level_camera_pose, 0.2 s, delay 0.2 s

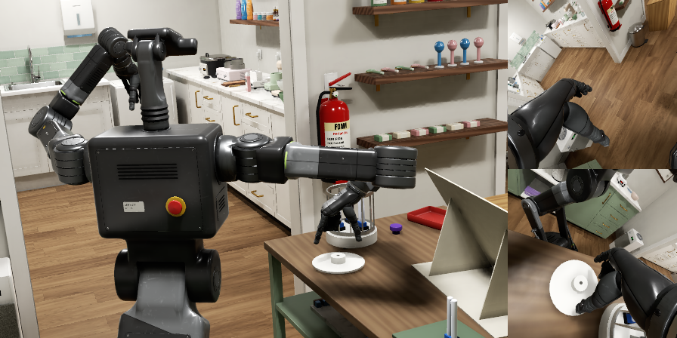R 180 663 1755, -1 100 0, -100 -1 -1, 68, tips 15 -10 124, 15 104 124, 6 43 75, -10 40 66, -21 40 59. L -377 315 2113, 0 100 0, -19 0 -98, 96, tips 15 12 123, 21 -106 124, 4 -106 125, -13 -107 122, -28 -104 102. Base. Camera 1625, -2 25 97, 100 7 0
R545666689499600500400499499068t500500500i500500500m500500500r500500500l500500500 L406579778500600500481500402096t500500500i500500500m500500500r500500500l500500500 B500500500

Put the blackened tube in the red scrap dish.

R546646691500600504400500492034t500525501i500478501r500500499
